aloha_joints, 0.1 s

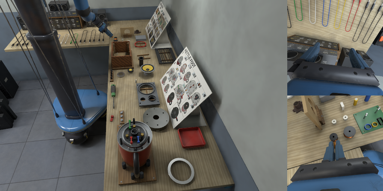R joints -6 4 63 -42 -76 -68, 417 -326 42, 0 -65 -76, -100 2 -2, 9. L joints 12 18 97 0 -114 -3, 520 309 270, 0 0 -100, -16 99 0, 94. Torso joints 827. Base. Camera -1194 -665 841, 71 1 -70, 2 -100 0
[0.209, 0.310, 1.686, 0.001, -1.996, -0.049, 1.00, -0.104, 0.067, 1.096, -0.732, -1.325, -1.192, 0.10, 0.827, 0.000, 0.000, 0.000]

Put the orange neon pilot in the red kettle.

[0.209, 0.309, 1.687, 0.001, -1.997, -0.049, 1.00, -0.013, 0.092, 1.146, -0.555, -1.376, -1.224, 0.00, 0.827, 0.000, 0.000, 0.000]
